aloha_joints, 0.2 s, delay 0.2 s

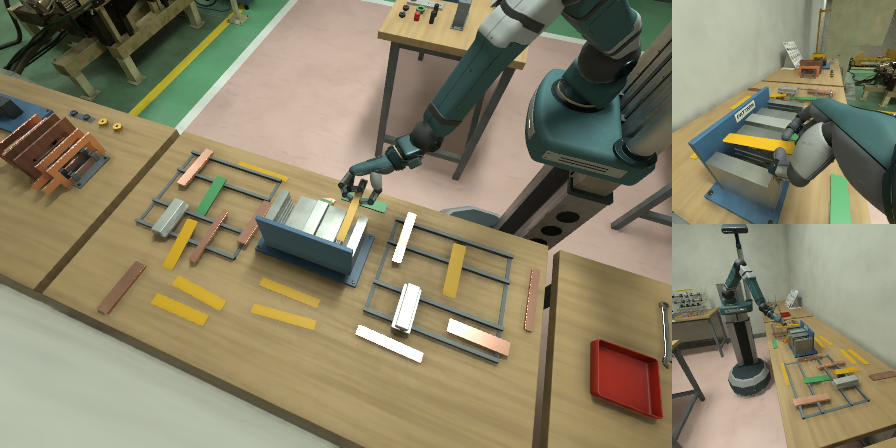R joints -42 45 110 -33 56, 517 458 151, 4 70 -71, 100 1 6, 7, tips 18 31 107, 18 61 108, 6 45 64. Torso joints 743. Base. Camera 390 901 842, 19 -46 -87, -93 -36 -1
[-0.730, 0.793, 1.915, -0.579, 0.973, 0.08, 0.018, 0.031, 0.107, 0.018, 0.061, 0.108, 0.006, 0.045, 0.064, 0.743, 0.000, 0.000, 0.000]

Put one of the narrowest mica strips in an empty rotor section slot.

[-0.726, 0.828, 1.907, -0.614, 0.975, 0.00, 0.018, 0.033, 0.105, 0.018, 0.056, 0.106, 0.006, 0.045, 0.066, 0.743, 0.000, 0.000, 0.000]
